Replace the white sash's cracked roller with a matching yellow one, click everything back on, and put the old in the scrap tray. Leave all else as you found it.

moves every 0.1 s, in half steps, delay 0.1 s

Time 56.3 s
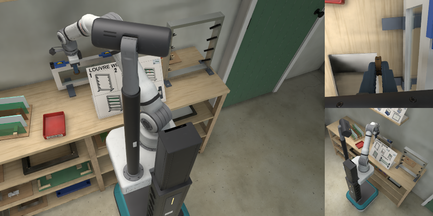C551 R405751504499600500456500590009e467644454

R453536409
R455538407
R457540407
R462540406
R466542406
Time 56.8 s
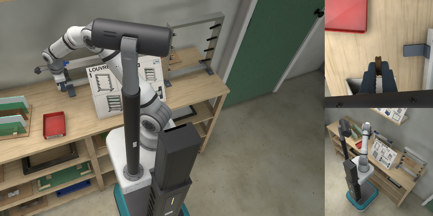C551 R392761479499600500456500590009e458646445

R467546408
R469552410
R473558418
R478564433
R485556455
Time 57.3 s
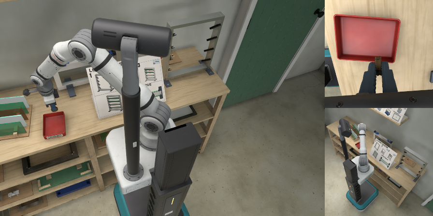C551 R384775455499600500456500590009e448651436

R492542473
R497522488
R500508496
hold
hold
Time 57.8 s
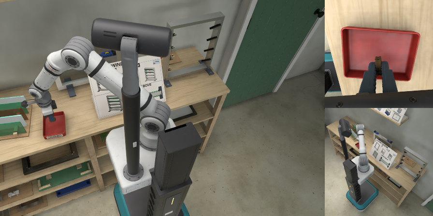C551 R381784448499600500456500590009e442657433

R498506500
R498514500
R498520500
R498520500
R498520500
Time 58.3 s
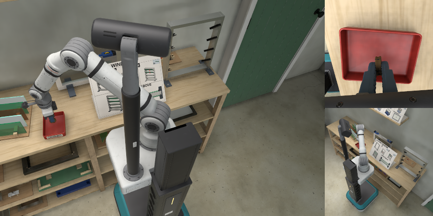C551 R381787448499600500456500590009e441658434

R498518500
R498518500
R498518500
R498518498
R498518500
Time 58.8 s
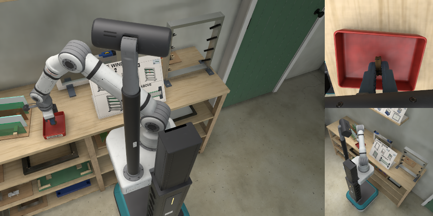C551 R381792448499600500456500590009e438662434

R500516500
R500514500
R502508500
hold
hold
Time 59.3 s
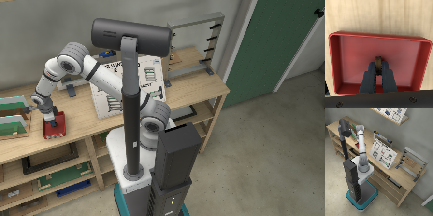C551 R380796448499600500456500590009e436664434

R500500500
R500500500500500500520
hold
hold
hold
R500500500
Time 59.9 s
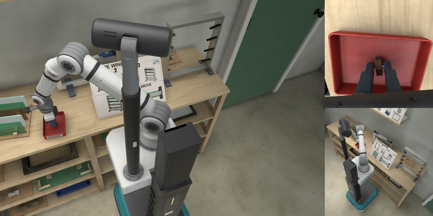C551 R380796448499600500456500590021e436664434

hold
R500496500
R500480498
R500460498500500500505
R502442498
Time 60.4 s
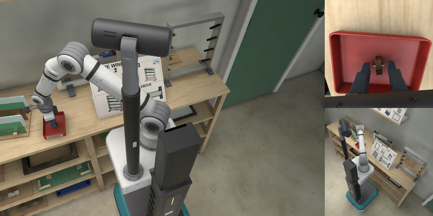C551 R380795448499600500456500590029e437663434

R502432496500500500524
R507422486
R511412477500500500523
R514410471
R514418471
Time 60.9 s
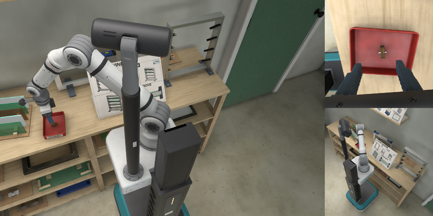C551 R382776445499600500456500590061e446651431

R511438477
R507458484
R502480492
hold
R500500500
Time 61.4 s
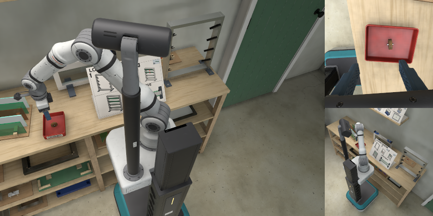C551 R384761440499600500456500590066e455643427

hold
hold
hold
hold
hold
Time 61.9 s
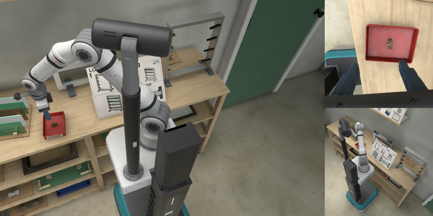C551 R384761440499600500456500590066e455643427

hold
hold
hold
hold
hold
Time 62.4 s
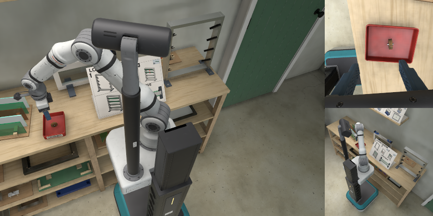C551 R384761440499600500456500590066e455643427

done
